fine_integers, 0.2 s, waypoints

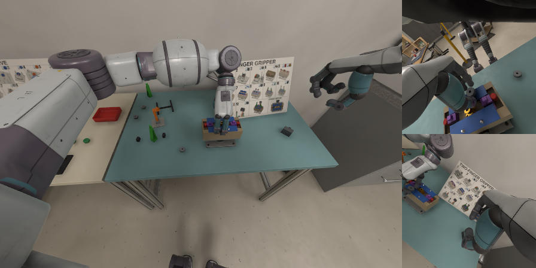R 615 -299 299, 0 0 -100, 90 43 0, 13, tips 24 34 133, 26 82 135, 9 54 93. L 605 11 129, -2 1 -100, 97 23 -2, 28, tips 22 -34 153, 34 -83 154, 9 -82 155. Base. Head 11 51. Camera 203 12 561, 62 12 -77, 18 -98 0
61451,-29892,29921,16750,26525,3,1344,2425,3424,13277,2573,8175,13510,891,5441,9270,60542,1085,12934,-19341,-24517,85,2823,2174,-3363,15294,3399,-8270,15436,865,-8183,15454,0,0,0,1852,8849

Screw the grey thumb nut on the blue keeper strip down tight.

61413,-29753,29978,16745,26516,-15,1394,2430,3420,13278,2519,8238,13546,893,5443,9281,60492,1347,13034,-12622,-28655,245,2808,2153,-3336,15296,3398,-8277,15434,862,-8171,15457,-4,-2,-2,1849,8847
